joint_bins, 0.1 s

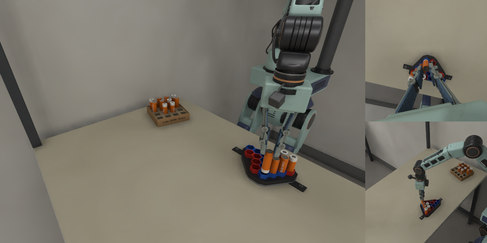R joints -32 39 -4 89 3 52 -5, 513 263 123, 0 0 -100, 52 -85 0, 20. Torso joints 408. Base. Camera 978 472 462, -54 -68 -50, -78 62 0

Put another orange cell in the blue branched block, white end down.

128 128 128 128 128 127 128 21 128 128 128 128
